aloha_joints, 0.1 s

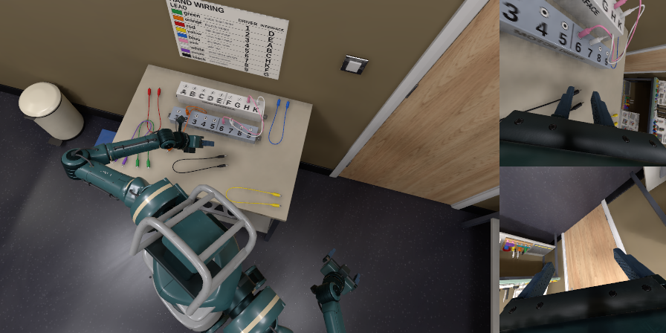R joints 81 89 -108 137 -157 50 -105, 410 -329 99, 71 0 -71, 0 100 0, 110. L joints 101 116 -123 132 74 -32 -127, 349 379 101, 65 -27 -71, 35 -72 59, 32. Torso joints 382. Base. Camera 63 -134 1344, 26 24 -93, 74 -68 3
[1.770, 2.027, -2.142, 2.307, 1.295, -0.566, -2.216, 0.30, 1.410, 1.558, -1.893, 2.394, -2.744, 0.872, -1.833, 1.00, 0.382, 0.000, 0.000, 0.000]

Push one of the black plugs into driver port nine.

[1.738, 2.000, -2.141, 2.310, 1.281, -0.531, -2.345, 0.30, 1.409, 1.557, -1.894, 2.393, -2.745, 0.871, -1.832, 1.00, 0.382, 0.000, 0.000, 0.000]
